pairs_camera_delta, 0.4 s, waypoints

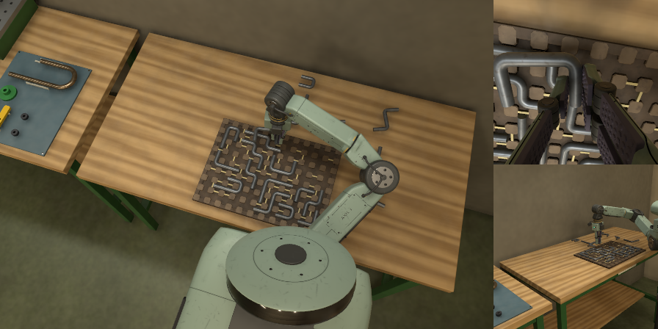R 105 -98 1411, 4 39 92, 99 12 -10, 13. Base. Camera 1332, -3 -39 -92

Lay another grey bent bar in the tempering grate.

position x=-66 y=+36 z=-15 rotation rx=-1.0 ry=-10.9 rz=-24.0 grip=-13 | base forward=+0 left=+0 turn_left=+0.0
